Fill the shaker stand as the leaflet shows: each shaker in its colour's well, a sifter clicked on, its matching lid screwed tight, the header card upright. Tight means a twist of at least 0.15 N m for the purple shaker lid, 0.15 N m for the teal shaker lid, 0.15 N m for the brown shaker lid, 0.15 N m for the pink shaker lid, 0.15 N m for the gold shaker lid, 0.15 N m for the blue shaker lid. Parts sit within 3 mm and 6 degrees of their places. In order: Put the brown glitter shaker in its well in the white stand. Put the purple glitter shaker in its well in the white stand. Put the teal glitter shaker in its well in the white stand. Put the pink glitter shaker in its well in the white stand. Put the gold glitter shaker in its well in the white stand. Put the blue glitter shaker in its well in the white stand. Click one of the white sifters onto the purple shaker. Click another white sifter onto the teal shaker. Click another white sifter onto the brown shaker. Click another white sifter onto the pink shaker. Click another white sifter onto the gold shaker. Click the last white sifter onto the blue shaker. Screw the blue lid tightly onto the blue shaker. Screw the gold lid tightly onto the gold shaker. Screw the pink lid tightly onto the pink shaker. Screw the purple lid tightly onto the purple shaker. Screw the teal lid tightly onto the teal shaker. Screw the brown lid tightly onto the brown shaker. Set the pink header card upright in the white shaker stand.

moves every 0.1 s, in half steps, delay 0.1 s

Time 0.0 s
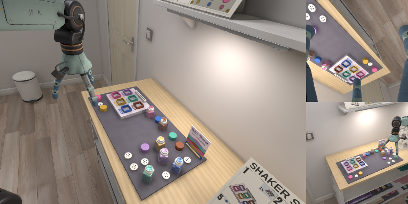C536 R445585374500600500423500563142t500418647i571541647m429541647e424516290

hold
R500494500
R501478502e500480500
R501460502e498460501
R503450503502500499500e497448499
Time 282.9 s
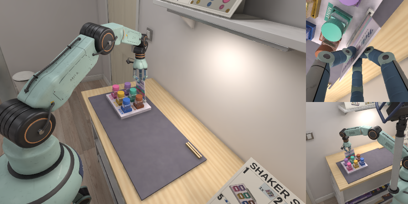C536 R494631483507599489584500554000t500491647i505504645m495504646e453548414

R498500501497500499500t501521487m517482484
Rt501521487
Rt501521487
Rt501521487m517481484
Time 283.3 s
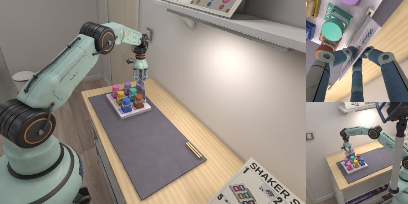C536 R494631483507599489584500554000t500491647i505504645m494504646e453548414

Rt501521487
Rt501521487
R500496500t501521487
R500486500t501521487
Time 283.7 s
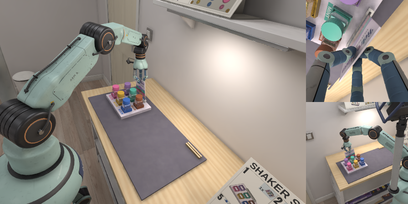C536 R494631483507599489584500554000t500491647i505504645m494504646e453548414

R499476498t502521487
R499470498t502521487
R499472498t502521487i480487484
R500484500t502521487
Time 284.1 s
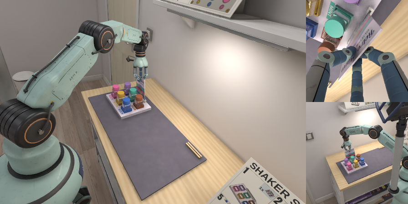C536 R494626482507599489584500554000t500491647i505504645m494503646e453547413

Rt502521487
Rt502521487m517481484
Rt502521487
R500500500497500499500t502521487
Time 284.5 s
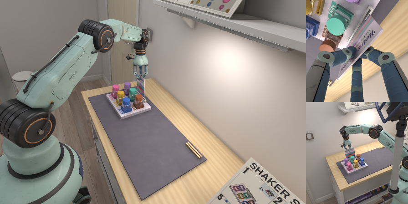C536 R494624482507599489584500554000t500491647i505504645m494503646e453546412

R499504498490500496500t502521487
R499510498484498493500t502521487
R499512498489498494500t502521487
R500512500t502521486
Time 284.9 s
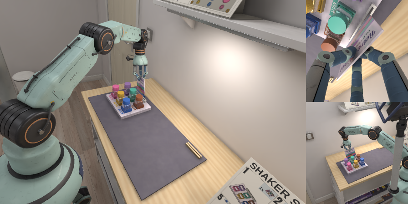C536 R494625482510598483584501555000t500491647i505504645m494503646e452550415

R500510500t502521486
R497510503t502522486
R500500500t502522487
R502502499t502522487
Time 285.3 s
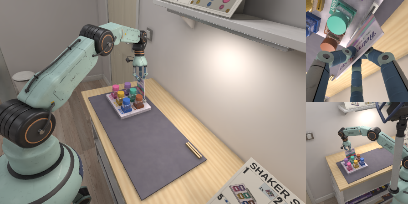C536 R494627482512598481584501555000t500491646i504504644m493503646e452551416

Rt502522487
R500502500t502522487
Rt502522487m517483485
Rt502522487
Rt502522487
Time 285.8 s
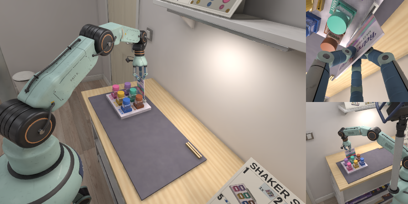C536 R494627482511598481584501555000t500490647i504504644m493503646e452551416

R500494500t502522487
R501488502t502522487
R501488502t502522487
Rt502522487
